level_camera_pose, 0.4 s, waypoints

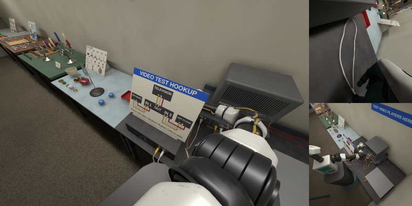R 223 632 617, 20 88 43, -89 -2 45, 8, tips 15 30 124, 15 63 126, 6 43 74, -10 40 66, -22 39 59. Base. Head -38 45. Camera 669, 1 73 69, 100 -1 0
R556658404520588543411498545008t500500500i500500500m500500500r500500500l500500500 B500500500 E500500

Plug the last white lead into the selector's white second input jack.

R556658405519588543410498543004t501503499i501495499m500500499l500500499
